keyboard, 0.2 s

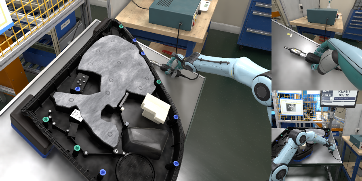R 191 936 1128, -52 84 18, 29 -3 96, 33, tips 17 31 148, 28 82 149, 8 82 149, -12 49 69, -26 49 62. Camera 1830, 0 70 71, 100 0 0

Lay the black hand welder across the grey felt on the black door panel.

> d6 r20 s3 x14 ring 0 1 -2
